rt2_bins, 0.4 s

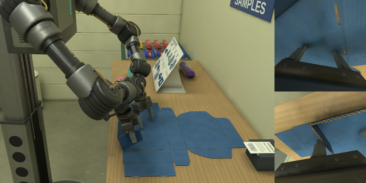R 426 -139 58, 30 2 -95, -6 100 0, 0. L 480 79 17, 27 -17 -95, 55 84 0, 90. Base. Camera 456 -1122 757, -2 90 -43, 100 3 3

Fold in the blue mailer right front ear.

0 111 162 122 127 137 128 255 128 128 128 128 128 128 46 128 128 128
